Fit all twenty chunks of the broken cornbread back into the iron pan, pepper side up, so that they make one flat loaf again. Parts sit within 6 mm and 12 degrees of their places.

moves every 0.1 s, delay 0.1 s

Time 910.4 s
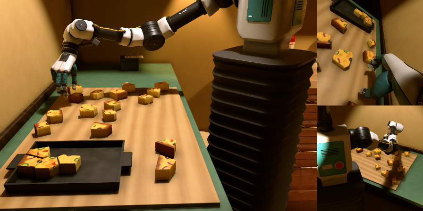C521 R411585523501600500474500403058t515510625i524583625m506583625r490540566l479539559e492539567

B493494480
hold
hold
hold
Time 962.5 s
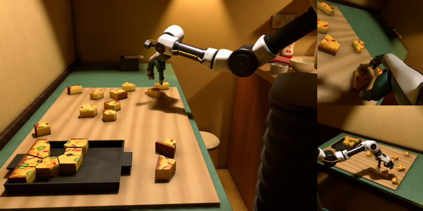C521 R494585559500600500451500587070t515504624i524589625m507589625r490540566l479539560e569548489

R500521498
R501520498
R501515498
R500508498
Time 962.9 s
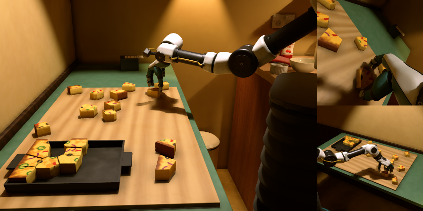C521 R494594559500600500451500587071t515504624i524589625m507590625r490540566l479539560e569549488

R500503498
hold
R501498499
hold
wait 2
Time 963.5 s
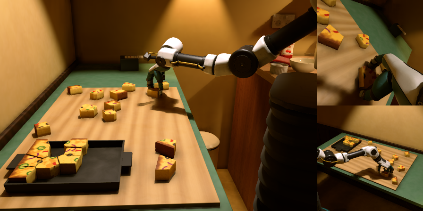C521 R494597559500600500451500587071t515504624i524589625m507590625r490540566l479539560e569549488

Rt500505500i500495500m500495500
hold
Rt500505500m500495500
Rt500505500i500495500m500495500
Rt500504500i500495500m500495500
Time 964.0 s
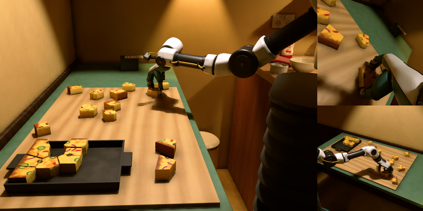C521 R494597559500600500451500587061t515509624i524585625m507585625r490540566l479539560e569549488

Rt500504500i500495500m500495500
Rt500504500i500495500m500495500
Rt500499500i500499500m499500500
Rt500504500i500499500m500499500r500500499
Rt501509499i499497499m500497499r500500497l500500497
Rt501510499m500496499
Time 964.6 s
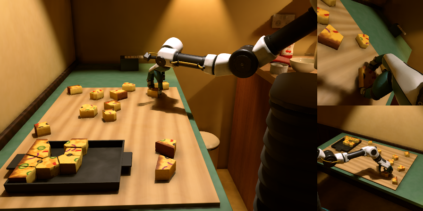C521 R494597559500600500451500587054t515511624i524580626m506580626r490540566l479539560e569549488

Rt501510499i499495499m500495499r500500497l501500497
R500493499i500495500m500494499r500500497l501501497
R500484498
R500474497500498500500t500509499r500500497l500500498
